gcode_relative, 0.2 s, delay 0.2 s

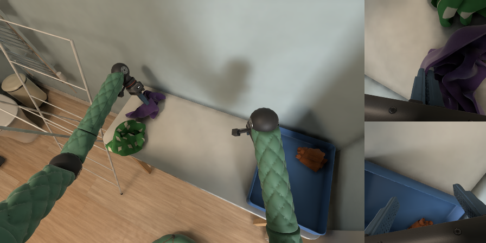R 751 -129 182, 7 -8 -99, 78 62 0, 95. L 797 461 99, -12 -57 -81, 17 80 -58, 3. Base. Camera 368 -44 953, 41 27 -87, 43 -90 -8

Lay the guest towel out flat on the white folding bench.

T2 G91 G1 X-0.1 Y-0.7 Z0.9 A0.2 B0.0 C-0.1 S0.0
